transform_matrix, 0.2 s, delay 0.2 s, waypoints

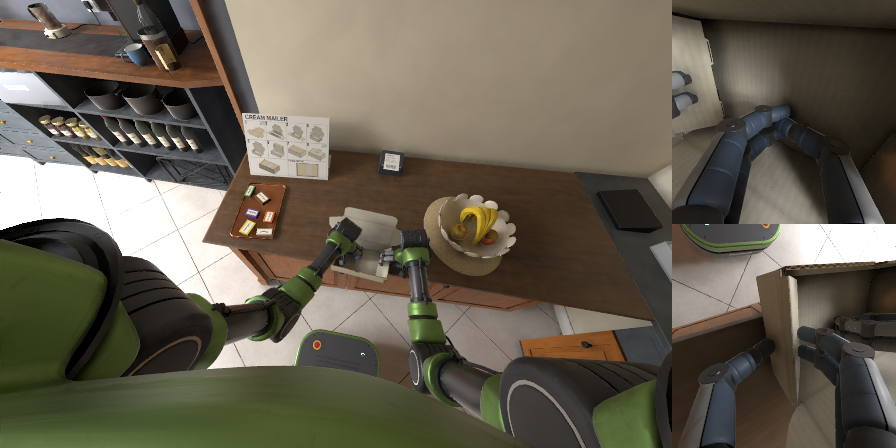R 466 -134 47, 4 45 -89, 7 89 45, 23, tips 0 -18 144, 12 23 146, -12 21 146. L 495 -6 17, 7 -48 -88, 6 88 -47, 0, tips 0 -3 139, 12 -2 144, -12 0 144. Base. Camera 98 11 925, 50 9 -86, 18 -98 0
right matrix: -0.997 0.071 0.040 0.466 0.082 0.889 0.450 -0.134 -0.003 0.452 -0.892 0.047; gripper: 0.023; thumb: 0.000 -0.018 0.144; index: 0.012 0.023 0.146; middle: -0.012 0.021 0.146
left matrix: -0.996 0.061 0.071 0.495 0.020 0.878 -0.478 -0.006 -0.091 -0.474 -0.876 0.017; gripper: 0.000; thumb: 0.000 -0.003 0.139; index: 0.012 -0.002 0.144; middle: -0.012 0.000 0.144
base: 0.000 0.000 0.000

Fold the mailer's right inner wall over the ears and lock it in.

right matrix: -0.997 0.072 0.037 0.470 0.081 0.888 0.453 -0.135 0.000 0.454 -0.891 0.043; gripper: 0.005; thumb: 0.000 -0.008 0.141; index: 0.012 0.015 0.144; middle: -0.012 0.013 0.144
left matrix: -0.996 0.062 0.070 0.493 0.022 0.881 -0.473 -0.006 -0.091 -0.469 -0.878 0.012; thumb: 0.000 -0.019 0.128; index: 0.012 0.017 0.134; middle: -0.012 0.019 0.133
